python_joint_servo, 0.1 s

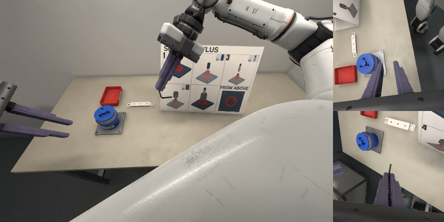R joints 89 63 -75 106 -59 82 -115, 416 -175 217, -6 57 -82, -36 -78 -51, 3. L joints 100 56 -91 111 -66 73 -68, 423 135 189, 0 -46 -89, -86 46 -24, 26. Torso joints 380. Base. Head -30 53. Camera 134 -37 490, 52 -30 -80, -50 -86 0
right.servo_j([1.548, 1.101, -1.301, 1.858, -1.032, 1.429, -2.004])
right.gripper.move(0.003)
left.servo_j([1.752, 0.980, -1.582, 1.938, -1.152, 1.272, -1.178])
left.gripper.move(0.026)
torso.move(0.380)
base.move(0.000, 0.000, 0.000)
head.move(-0.527, 0.926)

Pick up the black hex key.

right.servo_j([1.511, 0.928, -1.323, 1.766, -1.065, 1.312, -2.101])
right.gripper.move(0.000)
left.servo_j([1.665, 0.928, -1.519, 1.888, -1.133, 1.193, -1.555])
head.move(-0.526, 0.925)
